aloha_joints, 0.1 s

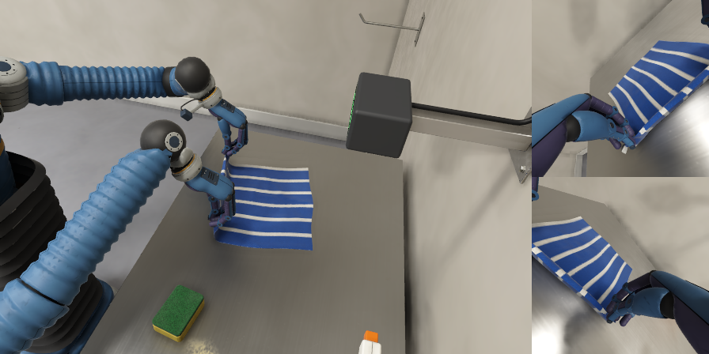R joints 93 25 -68 101 -122 93 -122, 772 23 68, -5 -1 -100, 98 18 -6, 0, tips 14 36 144, 24 47 142, 5 43 142, -10 42 138. L joints 78 47 -47 115 54 -105 59, 727 267 69, -5 -1 -100, -98 -19 5, 0, tips 15 -31 144, 23 -45 142, 6 -44 142, -10 -42 138. Torso joints 230. Camera 1010 -545 747, -15 73 -67, 97 25 5
[1.360, 0.822, -0.826, 2.000, 0.936, -1.840, 1.023, 0.00, 0.015, -0.031, 0.144, 0.023, -0.045, 0.142, 0.006, -0.044, 0.142, -0.010, -0.042, 0.138, 1.630, 0.432, -1.194, 1.755, -2.126, 1.622, -2.134, 0.00, 0.014, 0.036, 0.144, 0.024, 0.047, 0.142, 0.005, 0.043, 0.142, -0.010, 0.042, 0.138, 0.230]

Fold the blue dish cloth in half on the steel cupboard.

[1.416, 0.819, -0.863, 1.941, 0.977, -1.829, 1.008, 0.00, 0.016, -0.046, 0.143, 0.021, -0.038, 0.139, 0.006, -0.040, 0.140, -0.010, -0.041, 0.138, 1.652, 0.407, -1.186, 1.687, -2.095, 1.625, -2.181, 0.00, 0.016, 0.049, 0.143, 0.021, 0.040, 0.139, 0.005, 0.040, 0.141, -0.010, 0.042, 0.138, 0.230]
